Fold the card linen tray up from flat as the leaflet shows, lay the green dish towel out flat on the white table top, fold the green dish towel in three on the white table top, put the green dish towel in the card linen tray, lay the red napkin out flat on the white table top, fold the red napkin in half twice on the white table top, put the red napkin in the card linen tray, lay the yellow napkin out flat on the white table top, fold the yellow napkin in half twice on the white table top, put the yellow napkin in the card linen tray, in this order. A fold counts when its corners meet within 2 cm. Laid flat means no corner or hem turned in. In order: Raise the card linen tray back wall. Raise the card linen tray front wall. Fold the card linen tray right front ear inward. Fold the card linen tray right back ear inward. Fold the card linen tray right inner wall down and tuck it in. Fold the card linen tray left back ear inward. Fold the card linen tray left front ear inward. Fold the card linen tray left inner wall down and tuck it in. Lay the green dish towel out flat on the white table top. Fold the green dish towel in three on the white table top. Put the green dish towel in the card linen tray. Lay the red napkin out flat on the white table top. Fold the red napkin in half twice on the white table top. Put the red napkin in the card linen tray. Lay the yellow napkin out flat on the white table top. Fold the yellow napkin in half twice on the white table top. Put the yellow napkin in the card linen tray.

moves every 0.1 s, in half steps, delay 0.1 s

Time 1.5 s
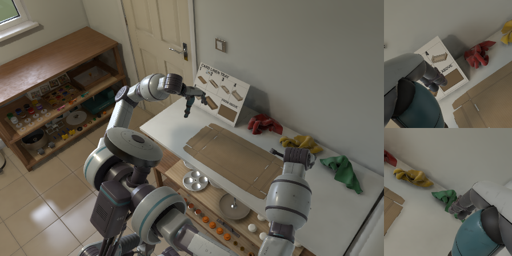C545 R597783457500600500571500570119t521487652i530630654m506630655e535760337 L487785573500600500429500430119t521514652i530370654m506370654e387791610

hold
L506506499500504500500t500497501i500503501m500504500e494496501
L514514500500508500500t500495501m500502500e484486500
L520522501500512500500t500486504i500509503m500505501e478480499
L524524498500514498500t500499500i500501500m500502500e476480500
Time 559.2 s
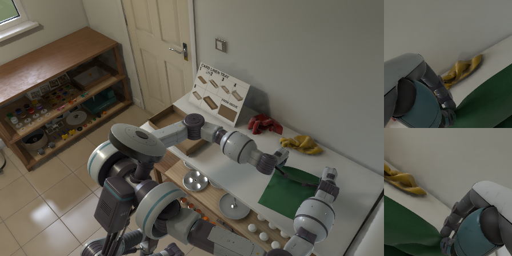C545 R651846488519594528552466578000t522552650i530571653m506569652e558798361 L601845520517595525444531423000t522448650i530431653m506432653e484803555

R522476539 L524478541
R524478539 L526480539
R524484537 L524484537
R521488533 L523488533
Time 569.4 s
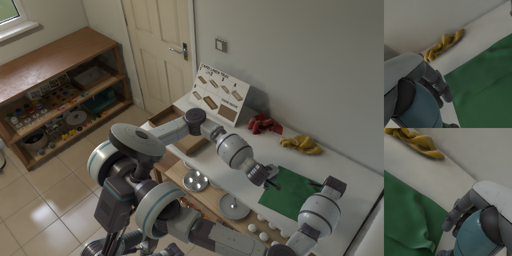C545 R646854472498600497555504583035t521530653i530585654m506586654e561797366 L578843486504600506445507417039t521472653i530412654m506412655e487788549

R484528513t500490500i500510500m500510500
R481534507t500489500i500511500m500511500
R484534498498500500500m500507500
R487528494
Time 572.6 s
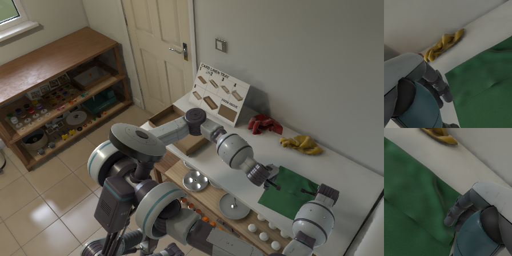C545 R637862464496600493555508583060t521519653i530599655m506599654e556798357 L578843486504600506445507417039t521472653i530412654m506412655e487788549

R518452487509500495500t500504500i500495500m500495500
R523460490507500495500t500504500i500495500m500492500
R521472493506500497500i500495500m500495500
R514484496t500503500i500495500m500495500
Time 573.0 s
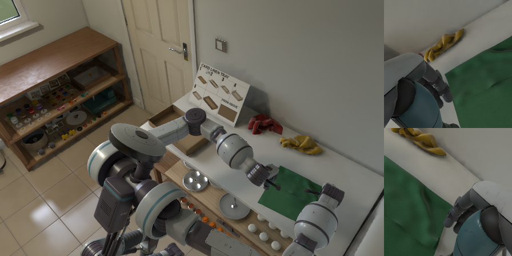C545 R641852462500600499555501583050t521523653i530594655m506593654e554797355 L578843486504600506445507417039t521472653i530412654m506412655e487788549

R506494499502500500500t500503500i500495500m500496500
Rt500503500
Rt500501500i500499500m499500500
R498502498i500499500m500500501 L500502498
R486506488t500501500i500499500m500500501 L497510494
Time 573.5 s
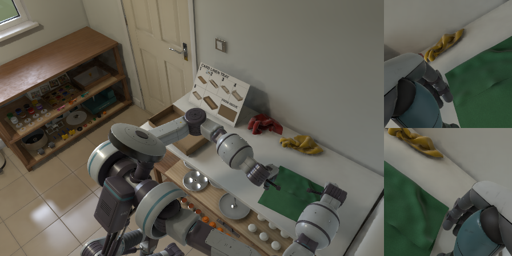C545 R643851462500600500555500583041t521526653i530588655m506588654e554797355 L578843486504600506445507417039t521472653i530412654m506412655e487788549

R474512476t500506499i500495499m500497499 L492520487498502500500
R462514465t500501500i500499500m500499499 L487528482496502503500
R457516460t500501500i500499500m500498500 L485532478496502503500i500501500
R453518455i500502501m500500501 L484538476496504503500
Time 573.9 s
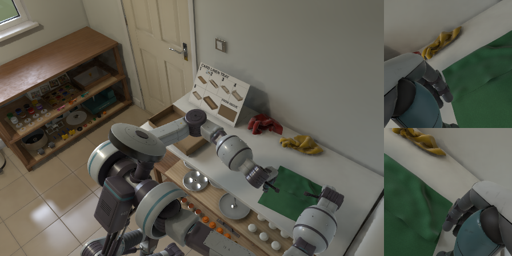C545 R638853457500600500555500583036t522530653i530585654m506587654e551797349 L577847484503600504444506417039t521472653i530412654m506412655e487790549

R450520451i500501500 L482540476496504503500
R452520453i500501500 L483540478496504503500
R457518456e459498456 L485534480496504503500i500499500m500501500
R462518463e464504463 L487530480496502503500t500499500i500501500e501516496
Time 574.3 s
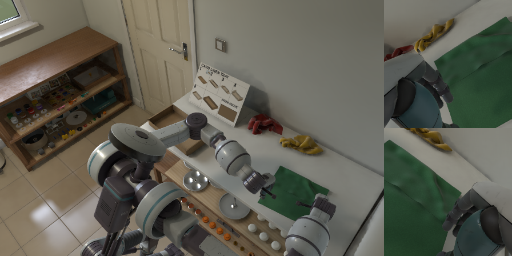C545 R628857448501600500556500583038t521529653i530587655m506587655e542796339 L573855479502600502442503419039t521472653i530413654m506412655e488796549

R469516472 L489526481496502503500
R481508485 L496512488i500501500
hold
L500500500
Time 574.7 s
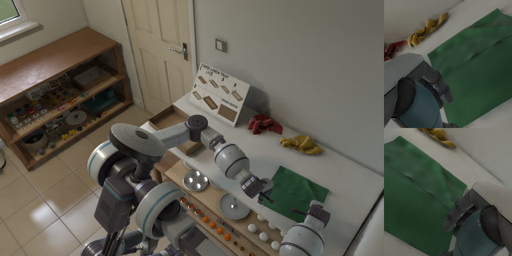C545 R622860442500600500556500583038t521529653i530587655m506587655e536796333 L571860476500600500440500420037t521471653i530414654m506413655e488799548

R500500502
hold
R500506500 L500506500
R500514500 L500514500
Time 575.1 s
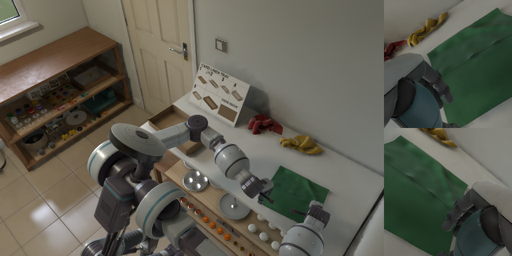C545 R622860442500600500555500583038t521529653i530587655m506587655e536796333 L571860476500600500440500420037t521471653i530414654m506413655e488799548

R502524500 L500522502
R502528500 L502526502
R500528500 L502528500
R498526500 L500528498
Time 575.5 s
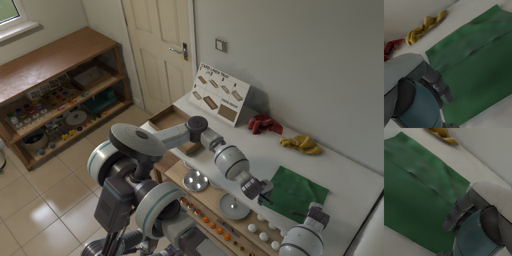C545 R622864442500600500555500583038t521529653i530587655m506587655e537796333 L571864476500600500440500420037t521471653i530414654m506413655e488801548

R500522500 L500524500
R502520500 L500518502e500504500
L500512502
Rt500501500i500498500m500498500 Lt500499500i500501500m500502500
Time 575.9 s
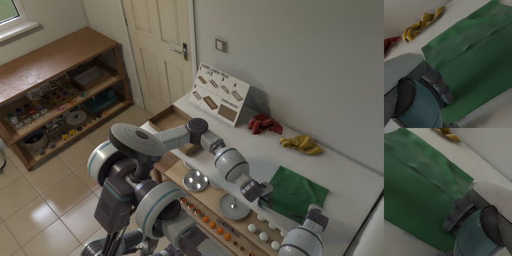C545 R622868442500600500555500583038t521529653i530587655m506587655e537796334 L571868476500600500440500420037t521471653i530414654m506414655e488804548

R502506500t500500501i499500500m500499500 L500506502i500500501m500501500
R502506502t500504500i500497500 L503506504t500494499i500503499m500502499
R503506504t500501500i500499500m500499500 L503506504t501488498i500506499m500504499
R505508505t500504500i500496500m500496500 L503506504t501489498i500506499
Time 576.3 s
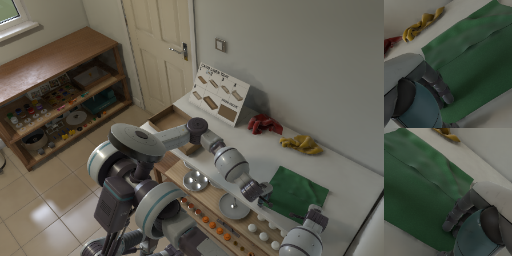C545 R622868442500600500555500583036t521529653i529586654m506585654e537796334 L571868476501600500440500420034t521470653i530415654m506415654e488804548

R505508505t500505500i500495500m500495500 L503506506t501488497i500507498m500504499
R503508506m500496500 L505506505t500494499i500505499m500503500
R503508506t500507499i500495500m500495500 L505504505t500493499i500506499m500504500
R505508505t500506499i500495500m500496500 L503502504t500494499i500505500m500503500
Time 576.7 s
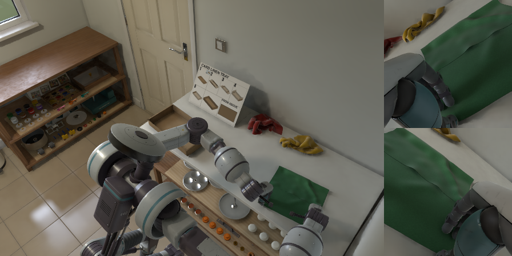C545 R623868443500600500555500583029t521531654i530581655m506580654e538796335 L572869477501600500440500420015t523456650i530423652m506420653e488804548

Rt500506499i500495500m500496500 L503502504t500494499i500505500m500503500
R505508503t500505500i500496500m500496500 L505504503t500495499i500505500m500504500
R503508504t500507500i500496500m500496500 L505504505t500496499i500505499m500504500
R503508504t500503500i500496500m500496500 Lt500496499i500504499m500504500
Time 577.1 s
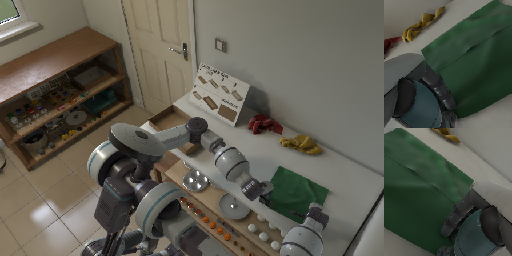C545 R623868445500600500555500583017t521537653i529575654m506575654e539796336 L572869478500600500440500420004t523450650i530428653m506424653e488804548

R503508504t500505500i500496500m500496500 L503504506t500496499i500505498m500503499
R505508503t500506500i500495500m500496500 L505504507t500496499
Ri500495500m500496500 Lt500496499m500502499
R502508502t500507499i500495500m500496500 Li499505499
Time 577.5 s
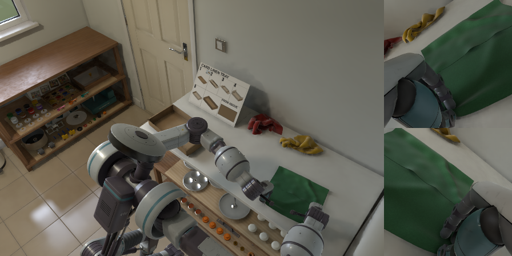C545 R624868445500600500555500583011t521539654i529570655m506570654e540797336 L573869479500600500440500420000t523449649i530429652m506428652e487804549

Rt500509499i500495500m500496500 Lt500496499m500501500
Ri500495500m500496500
Rt500507499i500494499m500495500 Lt501495499i500505499m500501501
Rt500507499m500495500 Lm500501500
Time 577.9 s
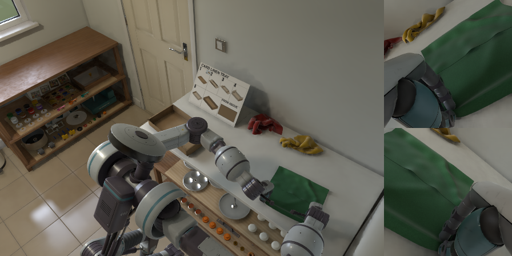C545 R624868445500600500555500583000t521545654i529565655m506565654e540797337 L573869479500600500440500420000t522449650i529430653m506430652e487804549

Lt501494498i500506498m500502500
Rt501507499 Lt501493498
Rt501508499
Rt501508499
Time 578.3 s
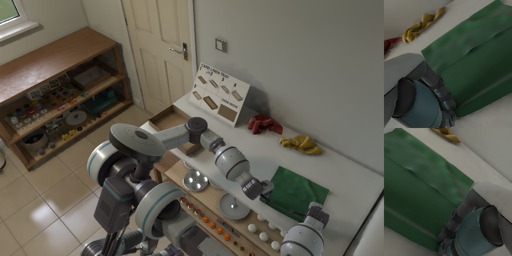C545 R624868445500600500555500583000t521547654i530563655m506561654e540797337 L573869479501600500440500420000t522449650i530430653m506431652e487804549

Rt501507498m500499500 L502504502i500507498m500501500
R505500503t501513495i500492497m500497498 L503496504
R505490507t502519493i500488495m500495497 L505486509
R508480513t503520493i499487495m501494497 L510476515t500493498m500502500
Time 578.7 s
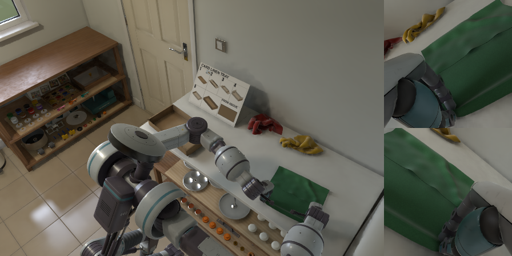C545 R624868445500600500555500583000t521549654i530563655m506560654e540797337 L573868479500600500440500420000t523449650i530430653m506431653e487804549

R506472515498500500500t503516494 L511470517498500502500i499507498e497478507
R509470519 L511468519t501492498i499508498e497478509
R513472520496500503500m500496498 L513470520496500503500e497482509
R515480520 L513478518t502491497i500509497m500502499
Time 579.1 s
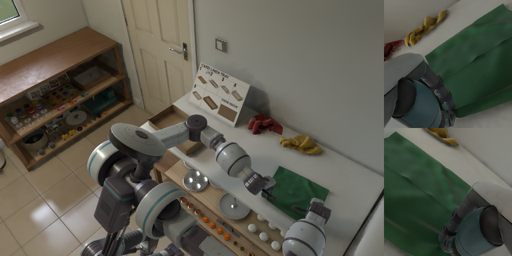C545 R625863449499600499555501583000t520553652i529561654m506559654e542796339 L575863482499600499440499420000t521449651i529430654m506433653e487800550

R515480518498500500500 L515482516
R508490511498500500500 L507490509498500500500t502490497
hold
hold
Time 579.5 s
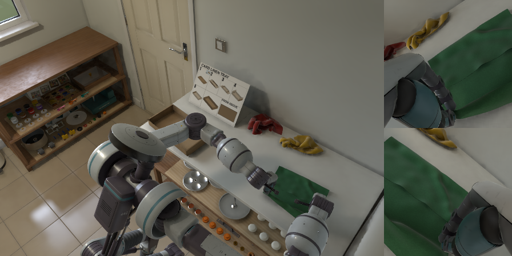C545 R628860452498600497555503583000t520553652i529561654m506558653e545796342 L578859485498600497440497420000t522448651i530430654m506433653e486798552

R500500498 Li500510497m500502500
Rt501498501i501503500m500506501
Lm500503499
Lt501489496i499510496
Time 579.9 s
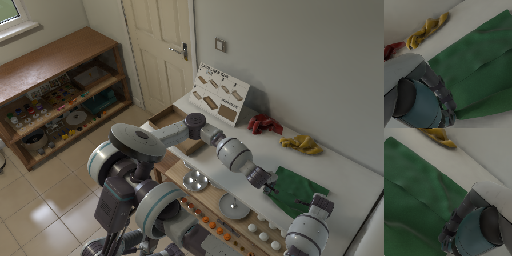C545 R628859452498600497555503583000t520553653i530563654m506561654e545796342 L578859485498600497440496420000t522449651i530431654m506434653e486798552

Rt502506498i500497498m500500499
Rt502509497i499494498m500498499
Rt502511497i499493498m500497499
Rt502512495i499492497m501496498
Rt502507498i500495498m500498499
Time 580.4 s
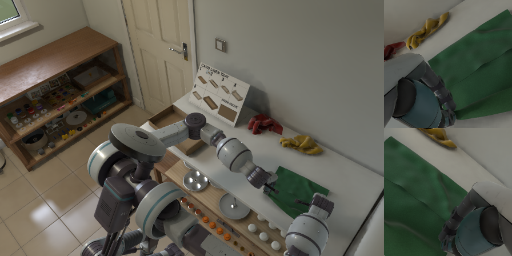C545 R628859452498600497555503583000t520554653i530563654m506563654e545796342 L578859485498600497440496420000t522448651i530431654m506434653e486798552

Rt502505498i500496498m500499499
Rt502509497i500494498m500498499
Rt502509497
Rt502510497i499493498
Rt502508497i499494498
Rt502507498i499495498
Rt502505498i500496498m500499499
Rt502506498m500498499
Rt502507498i500495498
Rt502511496i499493497m500497499
Rt502510497
Rt502508497i500494498m501498499
Ri500494498
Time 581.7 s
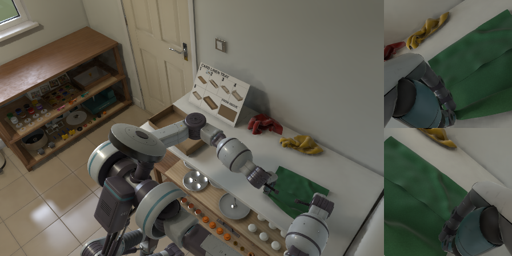C545 R628859452498600497555503583000t520554652i529563654m505563654e545796342 L578859485498600497440496420000t522448651i530431654m506434653e486798552

hold
Rt502509497m500497499
Rt502510497i499493497
hold
Rt502508498i500495498m500498499
Rt502506498i500496498m500499499
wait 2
Rt502509497i499493498m500497499
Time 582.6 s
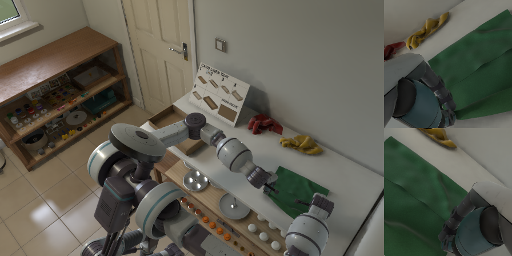C545 R628859452498600497555503583000t520554652i530564654m506564654e545796342 L578859485498600497440496420000t522448651i530431654m506434653e486798552

Rt502510497
Rt502509497
Rt502504498i500496498m501499499
Rt502503499i500497499m501499500
Rt502505499i500496499
Rt502511496i499492497m500497498
Rt502505498i500496498m500499499
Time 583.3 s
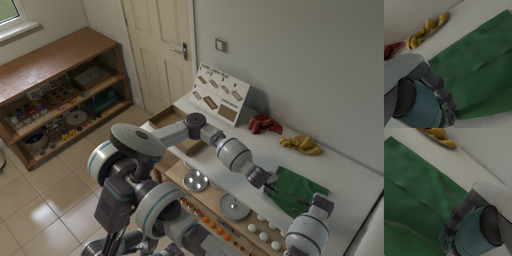C545 R628859452498600497555503583000t520553653i530564655m506563654e545796342 L578859485498600497440496420000t522448651i530431654m506434653e486798552

Rt502503499i500497499
Rt502508497i500494498m500498499
Rt502511496i499492497m500497498
Rt502510497i499494497m500498499
Rt502502499i500499499m500502500
R497502496t502497501i500503500m500503501
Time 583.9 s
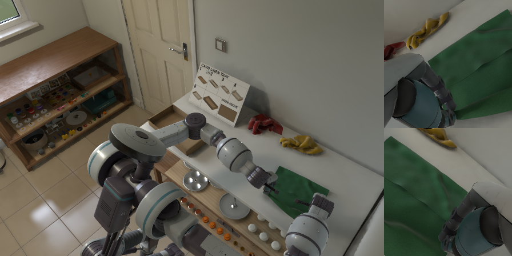C545 R628859452498600497555503583000t520554652i530563654m506563654e545796342 L578859485498600497440496420000t522448651i530431654m506434653e486798552

R495502495502500500500t501490501i500508501m500507501
R493502493502500498500t501494501i500503500m500503500
R491504491502500498500t501493500i500505500m500505500
R488506490t500498500i500501500m500502500
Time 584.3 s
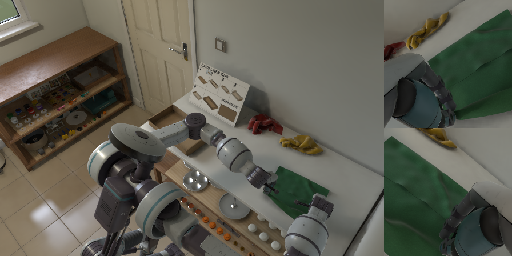C545 R627860451499600498556502583001t521547653i530569655m506569654e544796341 L578859485498600497440496420000t522448651i530431654m506434653e486798552

R488508486502500500500t500495500i500505500m500505500
R485510484502500500500t500498500i500503500m500503500
R483512484502500500500t500495500i500505500m500505500
R483516484t500498500i500502500m500502500
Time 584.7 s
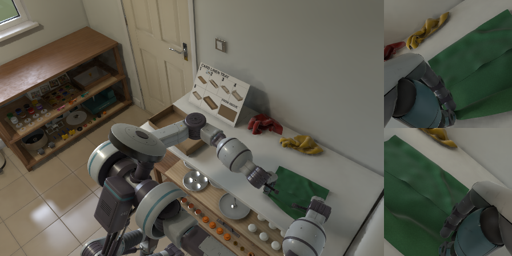C545 R625861448500600499556501583009t521543653i530573655m506573654e541796338 L578859485498600497440496420000t522448651i530431654m506434653e486798552

R487524482502500500500t500495500i500505500m500505500
R491526483t500493500i500507500m500507500
R495520491t500490500i500510500m500510500
R497514496t500489500i500511500m500510500
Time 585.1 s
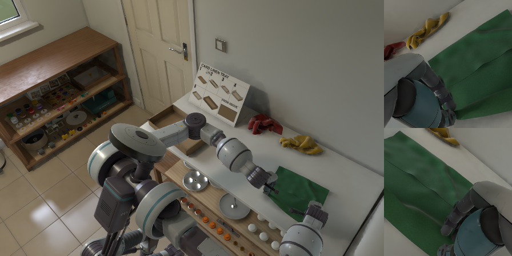C545 R622866445500600500556500583019t521538653i530578654m506578654e538796335 L578859485498600497440496420000t522448651i530431654m506434653e486798552

R500512500t500488500i500511500m500511500
R502510500i500508500m500508500
R500510500
R500508500
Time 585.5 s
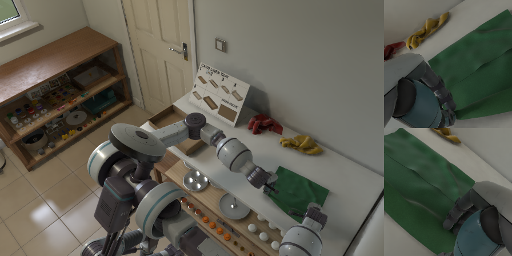C545 R622868444500600500555500583046t521525653i530591655m506591654e538796335 L578859485498600497440496420000t522448651i530431654m506434653e486798552

R498508500
R500508502t501501500
R501508504t501506500i500498500m500499500
R503508504t501510499i500495499m500498500
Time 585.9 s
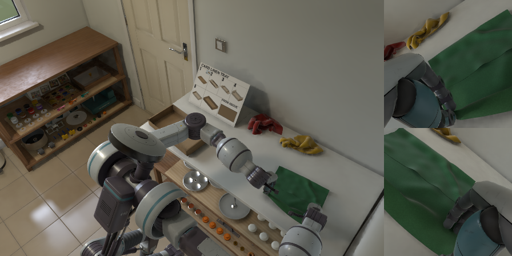C545 R622869444500600500556499583048t521524653i530592654m506592654e538796335 L577859485498600497440497420000t522448651i530431654m506434653e486798552

R503508506t502516498i500492499m500496500
R503508506t501513498
Rt501513497i500492499m500495499
R501506504t500509498i500493499m500496500
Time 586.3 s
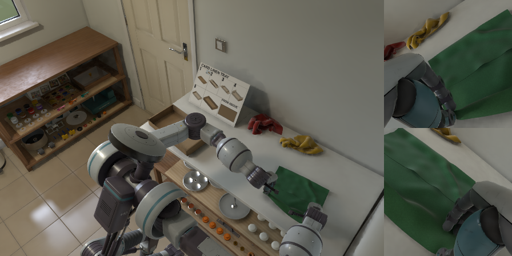C545 R622869445500600500556500583029t522537652i530585653m506588653e539796336 L577859485498600497440497420000t522448651i530431654m506434653e486798552

R503506504t500507499i500494499m500496500
R503504504t500505499i500495499m500496500
R503504504t500504499i500496499m500496500
Rt500504499i500496499
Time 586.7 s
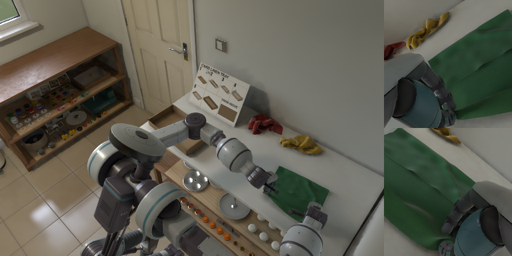C545 R623869446500600501555499583014t522546650i530578652m506583653e540796336 L577859485498600497440497420000t522448651i530431654m506434653e486798552

R502504502i500497500m500497500
R502504502t500503500i500497500
R503504504m500498500
Rt500503500i500497500m500498501
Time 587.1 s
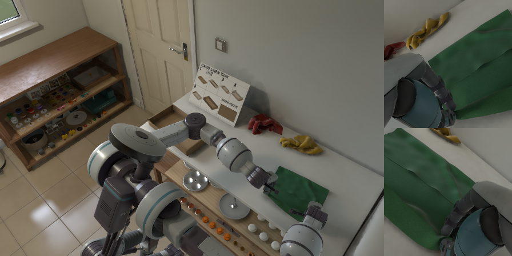C545 R623869447500600500555500583006t523549649i530574652m506579652e540797337 L577859485498600497440497420000t522448651i530431654m506434653e486798552

R503502504t500503500m500498501
R503502504t500504500i500497500m500498501
R503504504t500504499i500496499m500497500
R503504504t500505499i500496499
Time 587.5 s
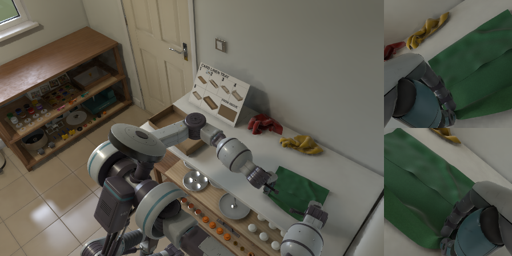C545 R624869448500600500555500583002t522551650i530572652m506576653e541797337 L577859485498600497440497420000t522448651i530431654m506434653e486798552

R502504502i500495499m500497500
Rt501505499
Rt501506498i500495499
Rt501507498i500494499m500498500
hold
Rm500497499
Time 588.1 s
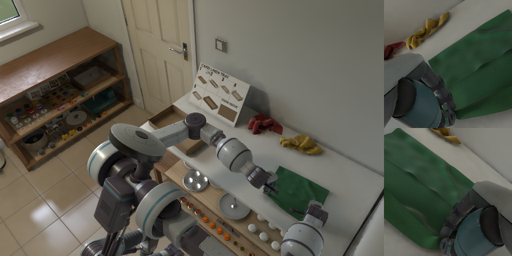C545 R624869448500600500555500583000t522551651i530571653m506572653e541797338 L577859485498600497440497420000t522448651i530431654m506434653e486798552

Rt501508498i499493498
hold
Rt501509497m500498499
Rm500498500
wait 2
R502498502t501509497i500492497m501498499
R505488505
R508480511498500500500
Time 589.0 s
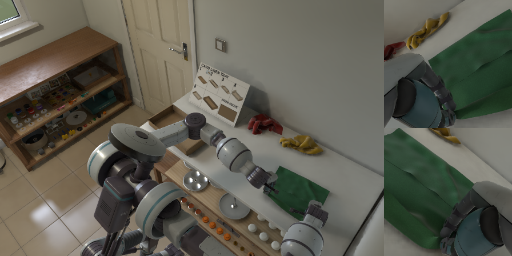C545 R624868448500600500555500583000t522552651i529571654m506570653e541797338 L577859485498600497440497420000t522448651i530431654m506434653e486798552

R508474515m500499500
R509474517496500503500
R511474517
R511478517496500503500
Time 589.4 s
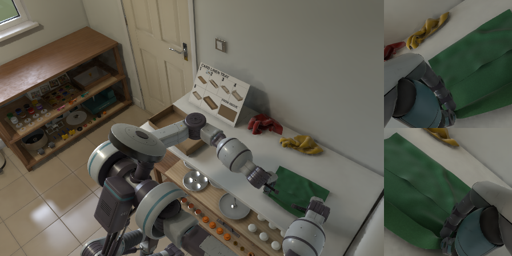C545 R626864451499600499555501583000t521553651i530570653m506569652e543797340 L578859485498600497440497420000t522448651i530431654m506434653e486798552

R510482515t503508497
R505490507t503508497
hold
R500500500
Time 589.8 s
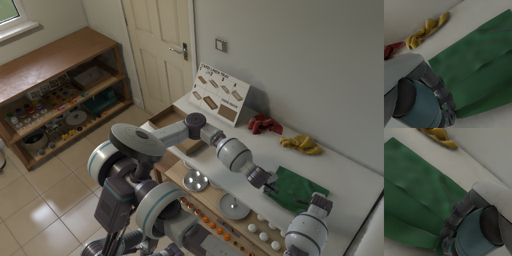C545 R627860453498600497555503583000t520554650i530570653m506568652e546797343 L578859485498600497440496420000t522448651i530431654m506434653e486798552

hold
hold
hold
hold
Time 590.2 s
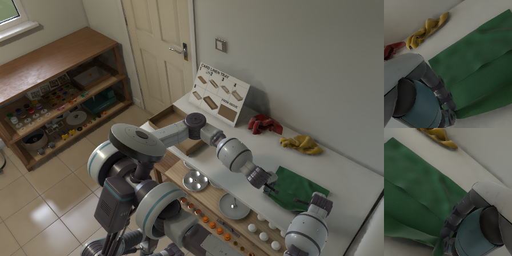C545 R627860453498600497555503583000t520555650i530568653m506568652e546797343 L578859485498600497440496420000t522448651i530431654m506434653e486798552

Rm500499500
Rt501491503i500505502m499503502
Rt501494504i500501502m499500502
Rt501496503m500498502
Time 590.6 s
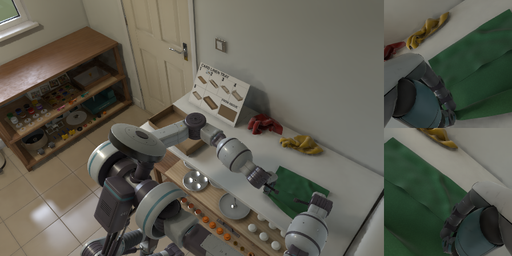C545 R627860453498600497555503583000t521554650i530568653m506569653e546797343 L578859485498600497440496420000t522448651i530431654m506434653e486798552

Rt500501501i500496500m500496500
Rt500503500i500495500m500495500
Rt500497500i500501500m500502500
Rt500494500i500504500m500505500
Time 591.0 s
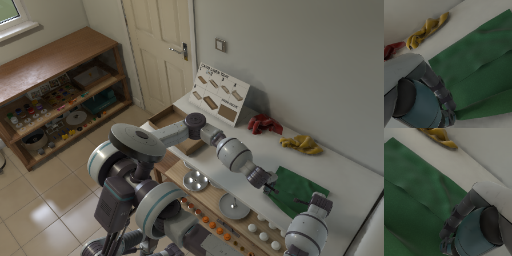C545 R627860453498600497555503583000t521550653i530568655m506566654e546797343 L578859485498600497440496420000t522448651i530431654m506434653e486798552

R500500498t500499500i500500499m500502500
R499500496t500497500i500502500m500503500
R497502494t500498500i500502500
R495502495t500494500i500506500m500506500
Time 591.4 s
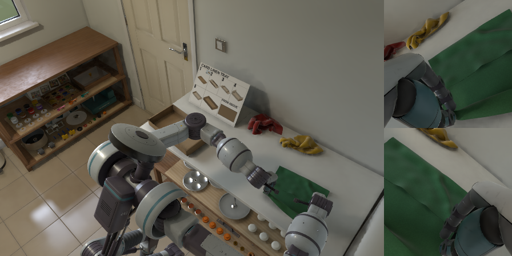C545 R627860453498600497555503583001t521547653i530569654m506569654e546797343 L578859485498600497440496420000t522448651i530431654m506434653e486798552

R493504493502500498500t500498500i500501500m500501500
R491506491t500496500i500503500m500503500
R490508487t500498500
R490506487t500495500i500505500m500505500
